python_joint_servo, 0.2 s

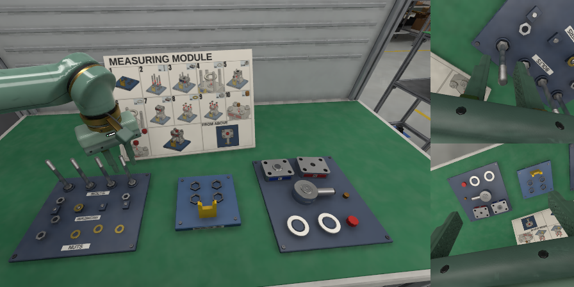R joints 161 26 -94 88 -92 146 -167, 330 -111 451, 0 0 -100, 0 100 0, 110. L joints 113 45 -103 102 -114 101 -120, 509 222 82, 0 0 -100, -58 82 0, 30. Torso joints 265. Base. Camera 181 0 439, 75 0 -67, 0 -100 0
right.servo_j([2.818, 0.448, -1.647, 1.530, -1.612, 2.548, -2.917])
right.gripper.move(0.110)
left.servo_j([1.967, 0.787, -1.802, 1.784, -1.989, 1.757, -2.098])
left.gripper.move(0.030)
torso.move(0.265)
base.move(0.000, 0.000, 0.000)

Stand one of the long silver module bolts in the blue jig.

left.servo_j([1.968, 0.786, -1.802, 1.781, -1.988, 1.758, -2.101])
left.gripper.move(0.000)
